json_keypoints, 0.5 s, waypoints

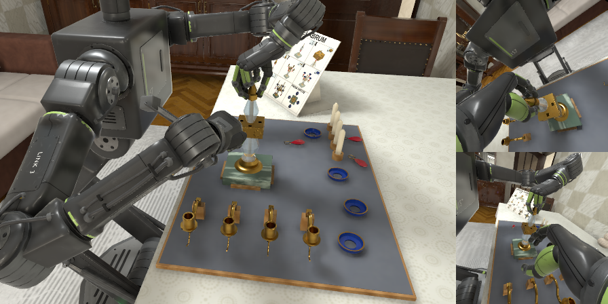R 278 -194 219, -21 49 -85, 48 81 34, 53, tips 15 13 124, 24 80 126, 6 81 125, -10 40 66, -21 39 60. L 341 8 259, 0 1 -100, 98 17 0, 16, tips 13 -28 124, 24 -58 124, 3 -62 125, -10 -43 56, -22 -42 51. Base. Camera 397 -819 616, -11 83 -54, 99 14 1
{"right": {"points": [303.9, -251.9, 320.8, 261.0, -223.0, 206.6, 295.4, -164.2, 231.5], "thumb": [15.1, 13.0, 124.2], "index": [23.9, 80.5, 125.7], "middle": [5.8, 80.6, 125.0], "ring": [-9.9, 40.2, 66.0], "little": [-21.4, 39.1, 59.7]}, "left": {"points": [341.7, 6.8, 378.6, 359.2, 10.9, 258.6, 323.4, 4.5, 258.7], "thumb": [13.0, -28.5, 124.0], "index": [24.1, -58.0, 124.3], "middle": [3.0, -61.7, 124.9], "ring": [-10.0, -43.2, 55.8], "little": [-21.8, -42.0, 50.6]}, "base": [0.0, 0.0, 0.000]}

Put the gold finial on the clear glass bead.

{"right": {"points": [304.4, -252.9, 315.8, 261.8, -224.3, 201.4, 296.2, -165.4, 226.3], "thumb": [14.6, 12.3, 124.2], "index": [24.0, 80.1, 125.6], "middle": [5.8, 80.5, 125.0], "ring": [-9.9, 40.3, 65.4], "little": [-21.3, 39.3, 59.6]}, "left": {"points": [342.0, 4.2, 374.0, 373.9, 10.2, 254.0, 309.8, -1.2, 254.0], "thumb": [14.5, -16.7, 124.1], "index": [24.8, -77.1, 125.4], "middle": [3.9, -75.5, 125.7], "ring": [-10.0, -41.3, 60.8], "little": [-21.3, -40.2, 55.6]}, "base": [-0.2, 0.0, 0.000]}
